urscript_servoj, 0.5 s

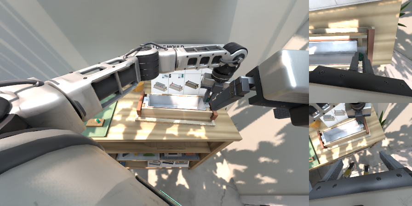R joints -37 147 77 132 -69 69 -105, 313 -58 318, 38 14 -91, 34 -94 0, 110. L joints 83 2 -83 56 -99 92 64, 531 -9 123, -1 0 -100, 18 -98 0, 12. Torso joints 456. Base. Head 30 48. Camera 108 39 477, 58 34 -74, 50 -87 0
servoj([-0.6540, 2.5614, 1.3446, 2.3110, -1.2061, 1.2024, -1.8262]) # right
rq_move(0) # right
servoj([1.4519, 0.0303, -1.4498, 0.9746, -1.7233, 1.6056, 1.1193]) # left
rq_move(227) # left
set_torso([0.456])
set_base([0.000, 0.000, 0.0000])
set_head([0.5247, 0.8380])

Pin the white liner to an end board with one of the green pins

servoj([-0.6549, 2.5615, 1.3439, 2.3098, -1.2067, 1.2023, -1.8274]) # right
servoj([1.4379, 0.0318, -1.4570, 0.9772, -1.7302, 1.5921, 1.1210]) # left
rq_move(255) # left
set_base([0.000, 0.000, -0.0001])
